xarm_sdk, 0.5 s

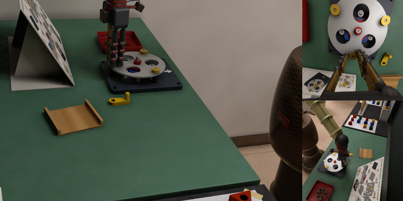R 686 -298 78, 0 0 -100, -19 98 0, 34. Camera 1029 952 693, -31 -80 -51, -95 31 9
arm.set_servo_cartesian([685.6, -298.2, 78.1, 180.0, 0.2, -168.9])
arm.set_gripper_position(220)

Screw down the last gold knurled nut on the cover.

arm.set_servo_cartesian([685.5, -297.6, 78.1, 180.0, -0.1, -105.0])
